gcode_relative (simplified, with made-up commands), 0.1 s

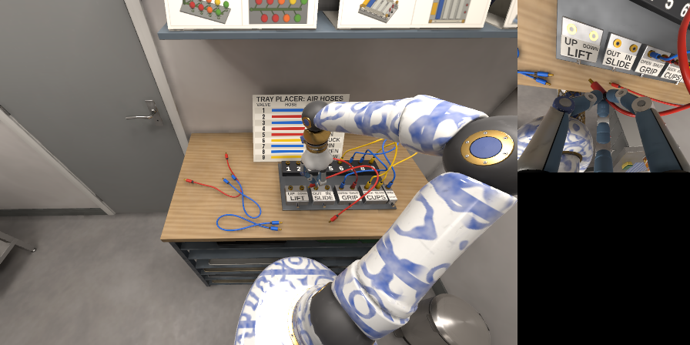R 447 -43 182, -5 -20 -98, -23 -95 20, 6, tips 0 -11 147, 11 7 148, -8 4 147. Base. Head 0 50. Camera 17 151 736, 64 0 -77, 0 -100 0

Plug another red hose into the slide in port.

G91 G1 X0.0 Y0.0 Z0.0 A0.0 B0.0 C0.0 S0.0
M100 (index) -1.3 -1.4 -0.9
M100 (middle) 1.2 0.3 -0.3
